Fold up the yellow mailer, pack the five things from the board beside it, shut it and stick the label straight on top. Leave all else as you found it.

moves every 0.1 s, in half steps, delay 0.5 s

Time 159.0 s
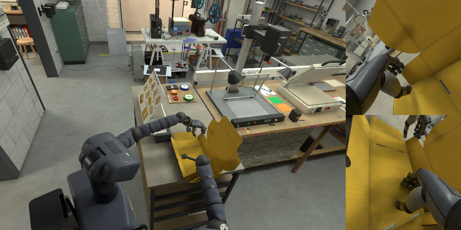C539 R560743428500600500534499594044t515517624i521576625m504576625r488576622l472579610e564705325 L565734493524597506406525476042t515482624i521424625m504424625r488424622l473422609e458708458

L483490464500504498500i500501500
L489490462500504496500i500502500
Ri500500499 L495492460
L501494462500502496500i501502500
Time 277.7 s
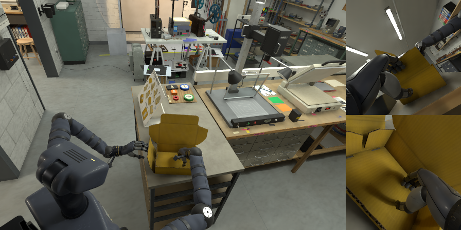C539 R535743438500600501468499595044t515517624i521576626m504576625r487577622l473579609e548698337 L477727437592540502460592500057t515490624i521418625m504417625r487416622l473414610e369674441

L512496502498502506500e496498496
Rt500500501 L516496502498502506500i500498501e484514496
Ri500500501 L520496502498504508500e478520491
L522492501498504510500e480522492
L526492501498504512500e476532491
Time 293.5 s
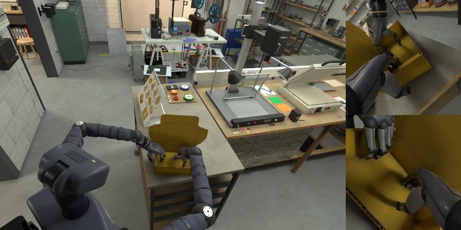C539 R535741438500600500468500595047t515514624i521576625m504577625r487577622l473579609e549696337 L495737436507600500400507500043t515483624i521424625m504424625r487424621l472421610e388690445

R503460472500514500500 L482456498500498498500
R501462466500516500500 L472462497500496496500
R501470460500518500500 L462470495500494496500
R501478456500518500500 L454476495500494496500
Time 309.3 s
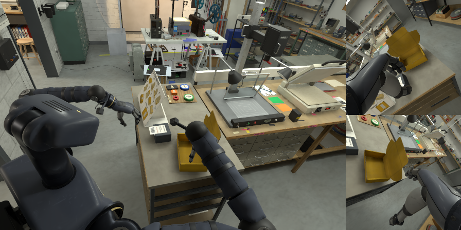C539 R542651384500600500559500581096t515480619i521613620m504615621r487615617l472612596e565626296 L461662432517599503403517485043t515483624i521424625m504424625r487424621l472421610e351634432

B500500520
L498500502 B500500530
R496498502 L496500502 B500500539
B500500547
B500500555
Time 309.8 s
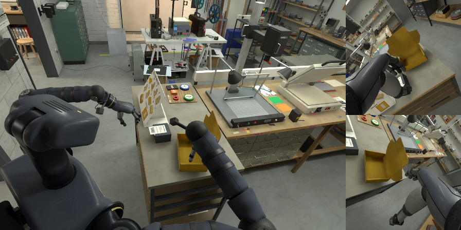C539 R541651385500600500558500582096t515480619i521613620m504615621r487615617l472612596e565626297 L460662432517599503403517484043t515483624i521424625m504424625r487424621l472421610e350634431

L498500500 B500500562
R498500502500498500500 B500500568
B500500573
B500500577
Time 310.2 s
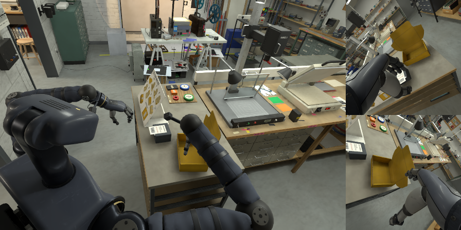C539 R532651398500600500548500588096t515480619i521613620m504615621r487615617l472612596e566626312 L446662435516599505405517473043t515483624i521424625m504424625r487424621l472421610e337634421

L498498498 B500500580
L498498498 B500500581
B499500581
B499500580
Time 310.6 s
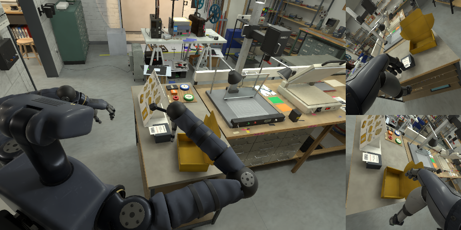C539 R510651420500600500526500597096t515480619i521613620m504615621r487615617l472612596e564626340 L418662436515599508414517452043t515483624i521424625m504424625r487424621l472421610e317634400

B500500578
B500500574
B500500570
L502500500 B500500564
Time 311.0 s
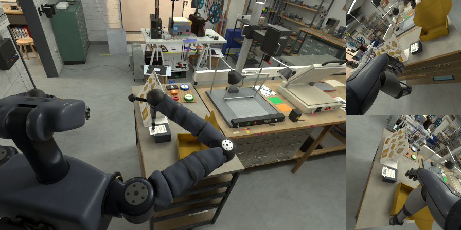C539 R486651434500600500505500600096t515480619i521613620m504615621r487615617l472612596e553626372 L392662431513599511426517435043t515483624i521424625m504424625r487424621l472421610e299634370

B500500557
B500500549
B500500542
R504500500 B500500533
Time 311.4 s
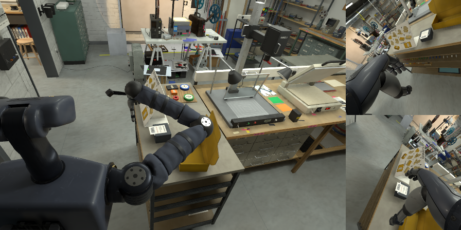C539 R457651444500600500482500598096t515480619i521613620m504615621r487615617l472612596e537626398 L366662419510598514443517420043t515483624i521424625m504424625r487424621l472421610e290634340

L502500502 B500500523
L504500502 B500500513
R504500500
R504500500498502500500 B504500500
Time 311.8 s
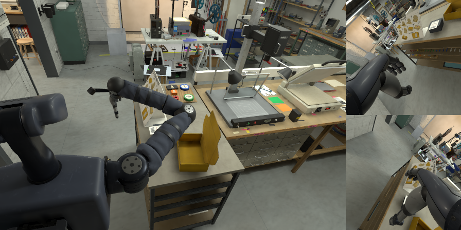C539 R437651447500600500467500595096t515480619i521613620m504615621r487615617l472612596e522626414 L351662409508598516456517412043t515483624i521424625m504424625r487424621l472421610e288634318

B510500499
R498500504500500500500 B516500499
B522500499
L498502506 B528500499
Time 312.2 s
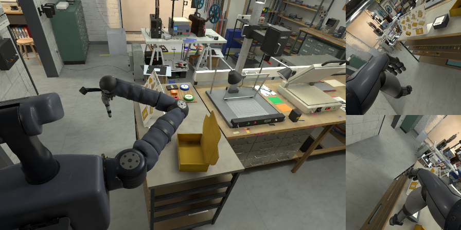C539 R431651447500600500463500593096t515480619i521613620m504615621r487615617l472612596e518626418 L347662405507598516460517410043t515483624i521424625m504424625r487424621l472421610e287634312

B533500499
B538500499
B543500499
B548500499
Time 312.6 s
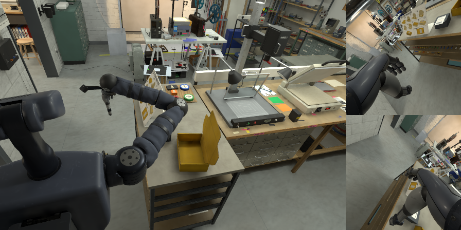C539 R429651453500600500463500593096t515480619i521613620m504615621r487615617l472612596e516626424 L345662411507598516460517410043t515483624i521424625m504424625r487424621l472421610e286634318

B553500500
B557500500
B560500500
B563500500
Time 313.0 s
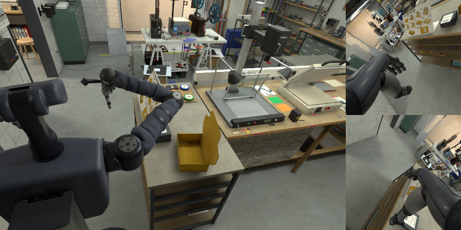C539 R425651468500600500464500593096t515480619i521613620m504615621r487615617l472612596e512626440 L341662426507598516460517410043t515483624i521424625m504424625r487424621l472421610e281634334

B566500500
B569500500
B571500500
B573500501
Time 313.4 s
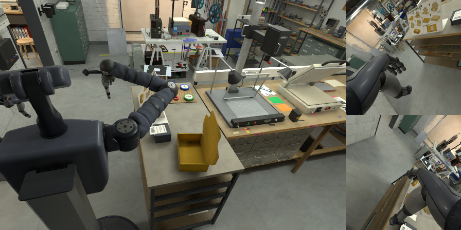C539 R417651495500600500464500593096t515480619i521613620m504615621r487615617l472612596e505626463 L333662453507598516460517410043t515483624i521424625m504424625r487424621l472421610e274634357

B574500501
B574500500
B574500500
B574500500
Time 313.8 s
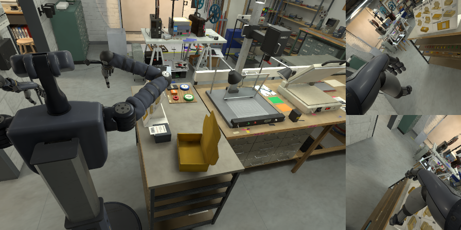C539 R409651520500600500464500593096t515480619i521613620m504615621r487615617l472612596e496626491 L326662478507598516460517410043t515483624i521424625m504424625r487424621l472421610e266634386

B573500500
B571500500
B569500500
B567500500
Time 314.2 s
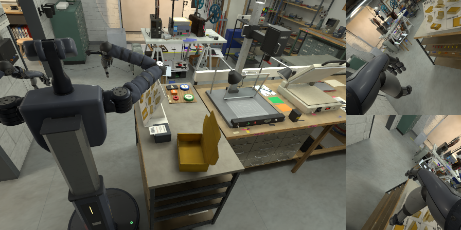C539 R400651551500600500463500593096t515480619i521613620m504615621r487615617l472612596e487626522 L316662509507599516460517410043t515483624i521424625m504424625r487424621l472421610e257634417

B565500500
B562500501
B558500501
B554500500
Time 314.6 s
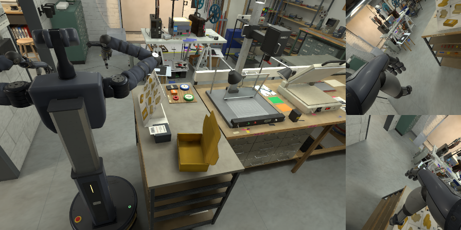C539 R390651585500600500463500593096t515480619i521613620m504615621r487615617l472612596e478626552 L306662543507599516460517410043t515483624i521424625m504424625r487424621l472421610e248634446

R502498496 B550500500
B545500500
B540500500
B535500500
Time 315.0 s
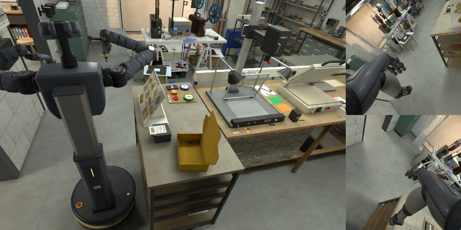C539 R382651610500600500463500593096t515480619i521613620m504615621r487615617l472612596e470626578 L299662568507599516460517410043t515483624i521424625m504424625r487424621l472421610e240634472

B530500500
B525500500
B519500500
B512500500
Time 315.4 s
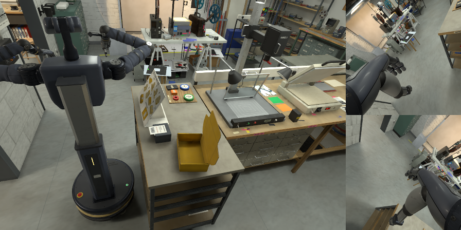C539 R378651627500600500463500593096t515480619i521613620m504615621r487615617l472612596e465626597 L294662585507599516460517410043t515483624i521424625m504424625r487424621l472421610e234634491

B506500500
B504500497
B506500487
B512500472
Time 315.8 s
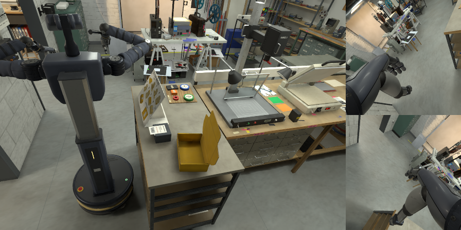C539 R375651637500600500463500593096t515480619i521613620m504615621r487615617l472612596e462626608 L291662595507599516460517410043t515483624i521424625m504424625r487424621l472421610e231634502

R502504506 B519499457
L504502510 B525499445
R506504508 L504502510 B529499437
L504500504500502500500 B532498431
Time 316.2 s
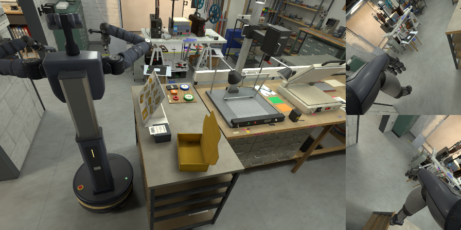C539 R376651639500600500465500594096t515480619i521613620m504615621r487615617l472612596e462626609 L291662598507598516459518411043t515483624i521424625m504424625r487424621l472421610e230634507

B533498426
B532498427
B531498432
B528498439
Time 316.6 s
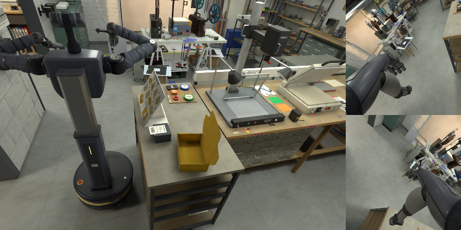C539 R398651648500600500482500598096t515480619i521613620m504615621r487615617l472612596e475626604 L307662624510598514443517419043t515483624i521424625m504424625r487424621l472421610e230634538

B523499449
B518499461
B512499475
R494496496 L494498494
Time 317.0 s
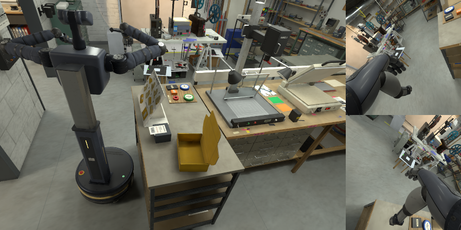C539 R425651653500600500503500600096t515480619i521613620m504615621r487615617l472612596e492626593 L332662648513598512427517434043t515483624i521424625m504424625r487424621l472421610e238634582

R494498498 L494498496500498500500 B501500499
B500500499
B501500497
B502500495
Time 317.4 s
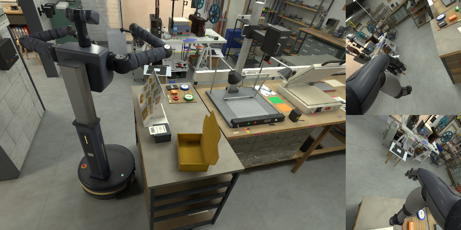C539 R439651654500600500513500599096t515480619i521613620m504615621r487615617l472612596e500626585 L345662658514599510421517442043t515483624i521424625m504424625r487424621l472421610e247634606

B504500493
B504500491
B504500490
B505500489
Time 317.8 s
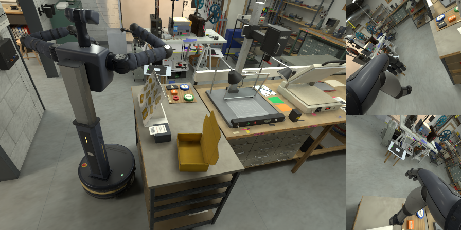C539 R438651653500600500514500599096t515480619i521613620m504615621r487615617l472612596e500626585 L345662658514598510421517441043t515483624i521424625m504424625r487424621l472421610e247634607

B506500488
B506500487
B506500486
B507500485
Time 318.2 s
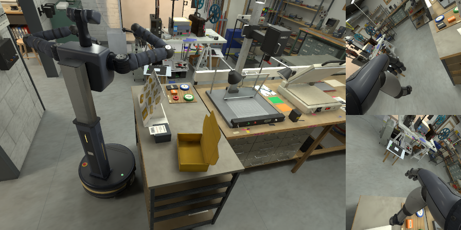C539 R442651653500600500517500599096t515480619i521613620m504615621r487615617l472612596e502626584 L349662661514599510419517443043t515483624i521424625m504424625r487424621l472421610e250634612

B507500484
B507500484
B508500483
B508500482
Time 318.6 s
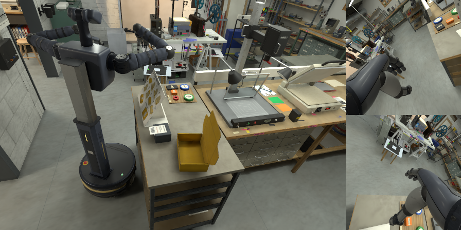C539 R448651653500600500521500598096t515480619i521613620m504615621r487615617l472612596e504626581 L355662664514599509417517447043t515483624i521424625m504424625r487424621l472421610e253634619

B508500482
B508500482
B508500482
B508500483
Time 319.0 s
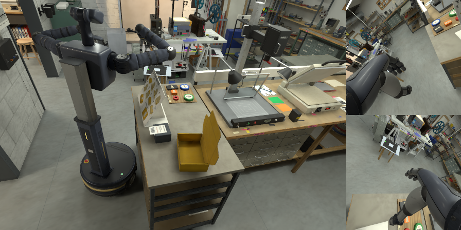C539 R454651652500600500526500597096t515480619i521613620m504615621r487615617l472612596e507626578 L362662668515599508414517451043t515483624i521424625m504424625r487424621l472421610e258634628

B508500483
B508500483
B507500483
B507500484
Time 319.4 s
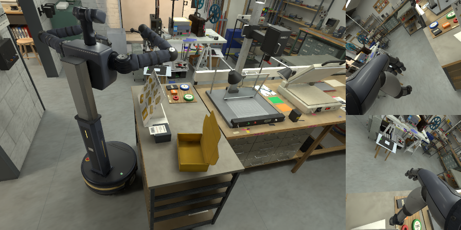C539 R460651651500600500530500595096t515480619i521613620m504615621r487615617l472612596e509626574 L369662671515599508412517455043t515483624i521424625m504424625r487424621l472421610e264634637

B507500485
B507500486
B506500487
B505500489
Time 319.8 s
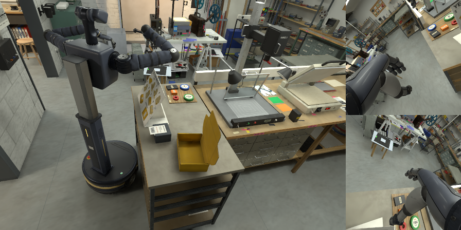C539 R467651650500600500535500594096t515480619i521613620m504615621r487615617l472612596e512626570 L376662675516599507410517460043t515483624i521424625m504424625r487424621l472421610e270634646

B505500490
B504500491
B503500492
B503500493
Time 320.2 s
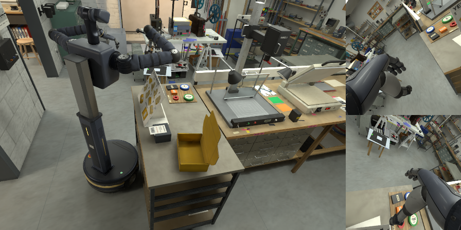C539 R472651648500600500539500592096t515480619i521613620m504615621r487615617l472612596e514626566 L383662677516599506408517464043t515483624i521424625m504424625r487424621l472421610e275634653

B503500495
B502500497
hold
hold
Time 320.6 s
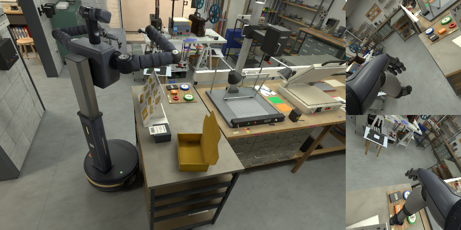C539 R476651647500600500542500591096t515480619i521613620m504615621r487615617l472612596e515626564 L387662678516599506407517466043t515483624i521424625m504424625r487424621l472421610e279634657

hold
hold
hold
hold
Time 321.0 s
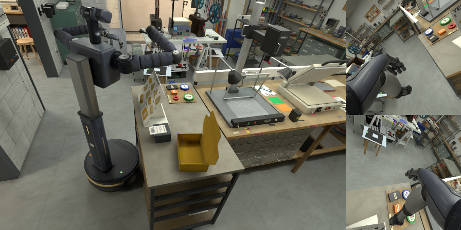C539 R477651647500600500543500590096t515480619i521613620m504615621r487615617l472612596e516626563 L389662679516599506407517467043t515483624i521424625m504424625r487424621l472421610e280634659

hold
hold
hold
hold
hold
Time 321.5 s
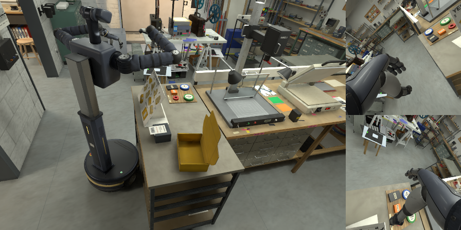C539 R477651647500600500543500590096t515480619i521613620m504615621r487615617l472612596e515626563 L389662679516599506407517467043t515483624i521424625m504424625r487424621l472421610e280634659

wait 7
R514504496
R530510489500502500500
R546516485500504500500
R556520485500506500500
R566522482500506500500
R572524480500506500500
R574524478500506500500
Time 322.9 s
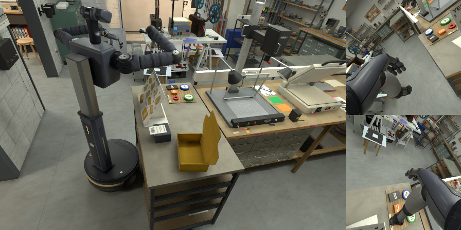C539 R479652646500600500543500590096t515480619i521613620m504615621r487615617l472612596e516627561 L389662679516599506407517467043t515483624i521424625m504424625r487424621l472421610e280634659

R574526478500506500500
R574526478500508500500
R571528476500508500500
R571530476502506500500e497506454
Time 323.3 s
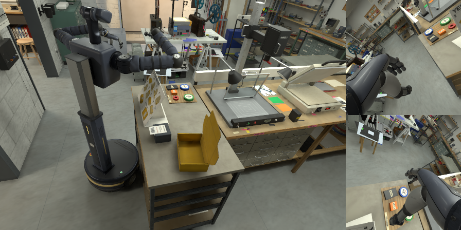C539 R492656643500600500546500589096t515480619i521613620m504615621r487615617l472612596e518631551 L389662679516599506407517467043t515483624i521424625m504424625r487424621l472421610e280634659

R570532478502506498500
R568536478500506498500
R564542479500506500500
R560548479500506500500
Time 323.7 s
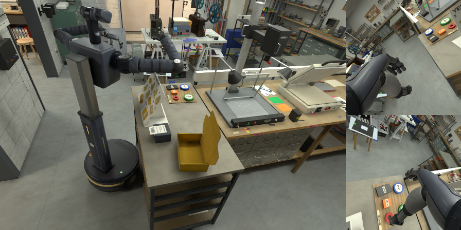C539 R509663637500600499552501586096t515480619i521613620m504615621r487615617l472612596e518634541 L389662679516599506407517467043t515483624i521424625m504424625r487424621l472421610e280634659

R558552481500506500500
R554556483500506500500
R550560483500506500500
R546564483500506498500
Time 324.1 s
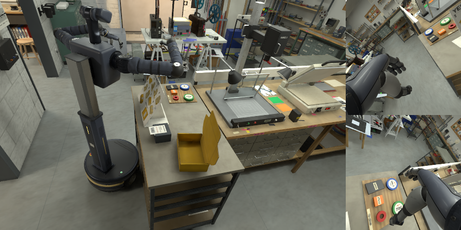C539 R522669633500600500555500584096t515480619i521613619m504615621r487615617l472612596e518636532 L389662679516599506407517467043t515483624i521424625m504424625r487424621l472421610e280634659

R544566481502506498500
R542566481502506500500
R540564483500506500500
R540564485
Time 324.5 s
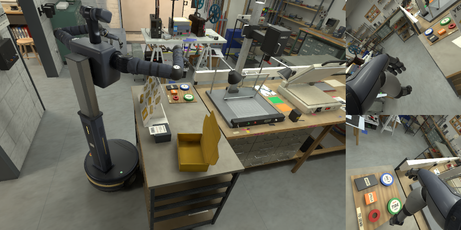C539 R536683629499600499559501581096t515480619i521613619m504615621r487615617l472612596e517639528 L389662679516599506407517467043t515483624i521424625m504424625r487424621l472421610e280634659

R540566487500504500500
R538564487500506500500e500508506
R534556487
R526542489502504498500
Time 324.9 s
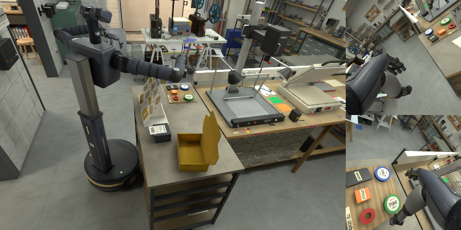C539 R544696625500600500562500579096t515480619i521613619m504615621r487615617l472612596e516641526 L389662679516599506407517467043t515483624i521424625m504424625r487424621l472421610e280634659

R518534490
R510518494500502500500
hold
hold
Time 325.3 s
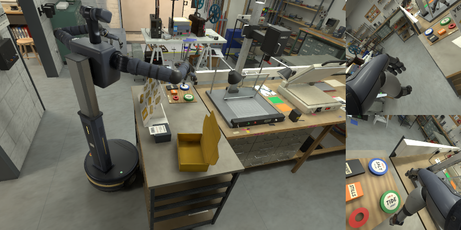C539 R553709622500600500564501577096t515480619i521613619m504615621r487615617l472612596e516644528 L389662679516599506407517467043t515483624i521424625m504424625r487424621l472421610e280634659

hold
R500506500
R502516498
R502526496
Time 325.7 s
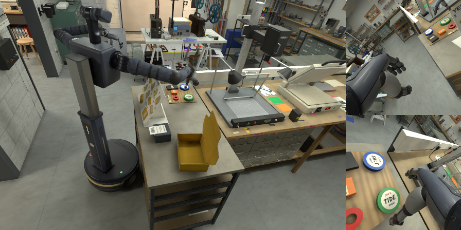C539 R556716621500600500566500575096t515480619i521613619m504615621r487615617l472612596e516645528 L389662679516599506407517467043t515483624i521424625m504424625r487424621l472421610e280634659

R500532496m500499500r500499501l500499501
R498538498
R500542498
R502544496
R502542498t500501501r500499500
